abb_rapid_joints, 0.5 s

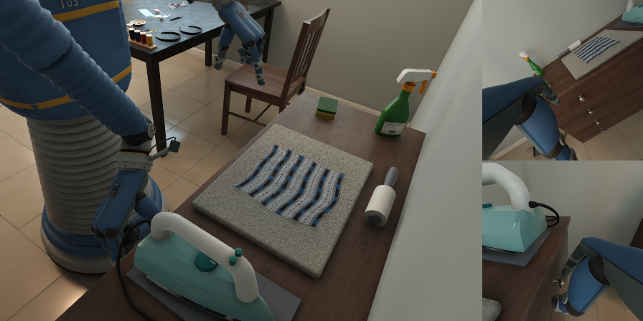R joints 95 10 30 97 61 74 28, 684 -299 43, 53 -4 -85, -6 -100 1, 36, tips 27 33 198, 27 119 200, 11 70 119, -19 65 106. L joints 143 19 -5 140 0 35 -19, 511 342 240, 0 0 -100, -100 0 0, 107, tips 27 16 197, 26 -165 198, 10 -70 120, -18 -65 107. Torso joints 311. Camera 1048 -559 730, -36 66 -65, 84 54 8
T_ROB_R: MoveAbsJ [95.3,10.1,29.7,97.1,60.6,74.1,27.7], vmax, fine, tool0;
T_ROB_R: g_MoveTo 35.6;
T_ROB_R: Set_thumb [27.3,32.6,198.1];
T_ROB_R: Set_index [26.8,118.6,199.7];
T_ROB_R: Set_middle [10.8,69.6,119.1];
T_ROB_R: Set_ring [-18.7,64.5,106.3];
T_ROB_L: MoveAbsJ [142.5,19.1,-5.3,140.0,-0.4,35.5,-19.5], vmax, fine, tool0;
T_ROB_L: g_MoveTo 107.2;
T_ROB_L: Set_thumb [26.6,15.6,196.7];
T_ROB_L: Set_index [26.3,-165.2,197.6];
T_ROB_L: Set_middle [10.4,-69.7,120.0];
T_ROB_L: Set_ring [-18.4,-64.6,106.5];
Set_torso [311.1];

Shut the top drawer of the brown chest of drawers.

T_ROB_R: MoveAbsJ [99.9,11.4,29.7,112.8,59.8,80.1,37.3], vmax, fine, tool0;
T_ROB_R: g_MoveTo 36.0;
T_ROB_R: Set_thumb [26.3,31.6,198.1];
T_ROB_R: Set_index [26.4,118.2,199.9];
T_ROB_R: Set_middle [10.6,70.2,118.7];
T_ROB_R: Set_ring [-18.7,64.5,106.4];
T_ROB_L: g_MoveTo 107.1;
T_ROB_L: Set_thumb [26.8,15.7,196.7];
T_ROB_L: Set_middle [10.3,-69.7,120.1];
T_ROB_L: Set_ring [-18.4,-64.1,106.3];
